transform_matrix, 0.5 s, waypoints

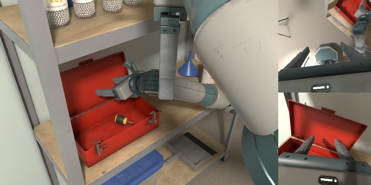R 817 -437 787, 72 -53 -44, -56 -83 8, 82. L 601 -53 1091, 0 0 -100, 0 -100 0, 128. Camera 608 364 1336, 9 -81 -58, -100 -10 -1
right matrix: 0.406 -0.559 0.723 0.817 -0.192 -0.826 -0.530 -0.437 0.894 0.076 -0.442 0.787; gripper: 0.082
left matrix: 1.000 0.000 -0.002 0.601 0.000 -1.000 0.002 -0.053 -0.002 -0.002 -1.000 1.091; gripper: 0.128

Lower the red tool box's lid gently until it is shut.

right matrix: 0.121 -0.711 0.692 0.870 -0.123 -0.703 -0.701 -0.453 0.985 0.000 -0.172 0.885
left matrix: 1.000 0.000 -0.001 0.600 0.000 -1.000 0.001 -0.053 -0.001 -0.001 -1.000 1.091
